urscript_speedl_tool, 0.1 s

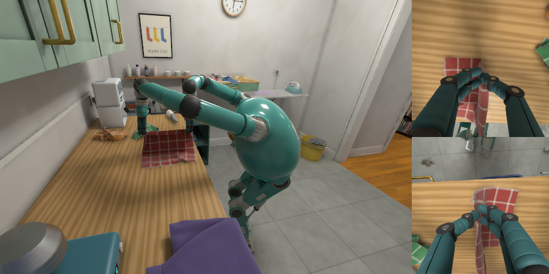R -83 424 937, -3 100 -1, 26 -1 -97, 0, tips 0 -9 146, 12 2 147, -12 2 147. L -318 412 875, -10 99 -3, -25 0 97, 0, tips 0 9 146, 12 -5 148, -12 -4 146. Base. Camera 1433, 1 44 90, 100 -3 0

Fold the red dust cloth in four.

speedl(in_tool([-0.003, 0.040, 0.010, 0.00, 0.00, 0.00]), a=5) # right
rq_move(255) # right
set_thumb([0.000, 0.000, 0.000]) # right
set_index([0.000, 0.000, 0.000]) # right
set_middle([0.000, 0.000, 0.000]) # right
speedl(in_tool([0.002, -0.040, 0.010, 0.00, 0.00, 0.00]), a=5) # left
rq_move(255) # left
set_thumb([0.000, 0.000, 0.000]) # left
set_index([0.000, 0.000, 0.000]) # left
set_middle([0.000, 0.000, 0.000]) # left
set_base([0.000, 0.000, 0.00])
